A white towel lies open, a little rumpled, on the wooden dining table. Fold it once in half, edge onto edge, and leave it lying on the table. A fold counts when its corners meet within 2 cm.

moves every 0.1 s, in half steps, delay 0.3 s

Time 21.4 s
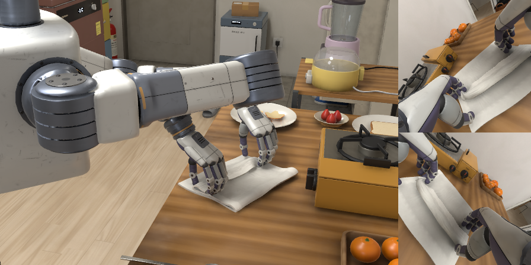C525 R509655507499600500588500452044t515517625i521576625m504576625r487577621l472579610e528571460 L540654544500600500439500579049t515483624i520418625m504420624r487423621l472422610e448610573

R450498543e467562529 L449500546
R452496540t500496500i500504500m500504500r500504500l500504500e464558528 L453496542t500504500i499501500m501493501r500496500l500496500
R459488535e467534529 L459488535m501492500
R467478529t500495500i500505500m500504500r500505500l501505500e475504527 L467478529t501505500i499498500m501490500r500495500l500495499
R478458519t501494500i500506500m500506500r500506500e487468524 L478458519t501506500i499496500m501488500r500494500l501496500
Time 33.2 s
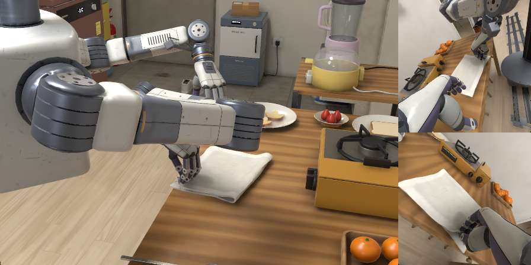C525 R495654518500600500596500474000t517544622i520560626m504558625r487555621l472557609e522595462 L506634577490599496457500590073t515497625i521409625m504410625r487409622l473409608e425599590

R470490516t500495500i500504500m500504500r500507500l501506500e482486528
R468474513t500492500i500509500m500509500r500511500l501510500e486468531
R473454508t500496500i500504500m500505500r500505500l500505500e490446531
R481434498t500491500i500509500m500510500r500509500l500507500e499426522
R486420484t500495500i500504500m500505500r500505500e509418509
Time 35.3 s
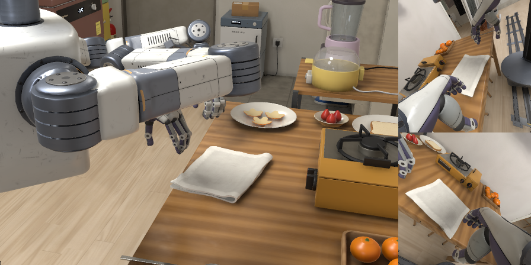C525 R484631516500600500596500474067t515506624i521588625m504588625r487588622l473591609e520569470 L506634577490599496457500590073t515497625i521409625m504410625r487409622l473409608e425599590

done
